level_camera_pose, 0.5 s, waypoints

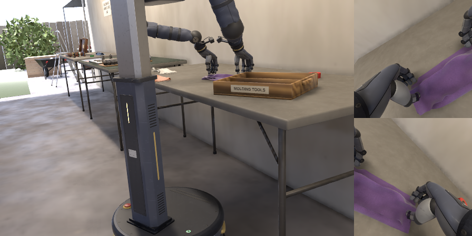R 321 244 1813, -9 100 0, 72 7 69, 29, tips 14 25 124, 21 69 126, 4 69 125, -12 69 122, -27 71 109. L 182 244 1957, 0 100 -9, -72 -6 -69, 29, tips 15 -25 124, 21 -69 125, 4 -68 125, -12 -69 122, -27 -71 109. Base. Camera 1086, -2 25 97, 100 8 0
R580561703491600500572507569029t500500500i500500500m500500500r500500500l500500500 L545561739500600491428494431029t500500500i500500500m500500500r500500500l500500500 B500500500

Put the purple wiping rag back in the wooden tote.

R580566703492600503572504569029i500499500 L545566739502600492428496431028t499499500r500501500
